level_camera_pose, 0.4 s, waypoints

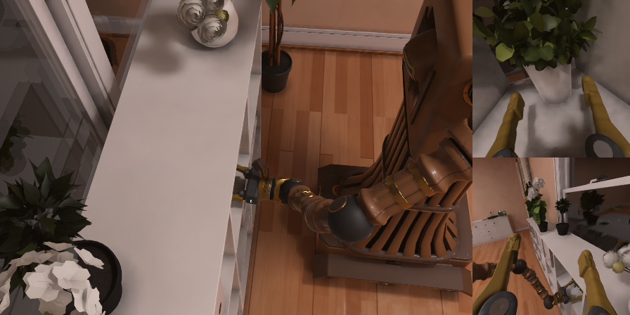R 128 560 729, -52 7 -85, -78 36 51, 100. L -100 1091 600, -98 2 22, 22 0 98, 100. Camera 1141, -4 85 52, 100 4 0
R532640432448507415422536551100 L475773400402502522522500598100

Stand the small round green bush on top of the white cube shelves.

L459773404402502521521500598100
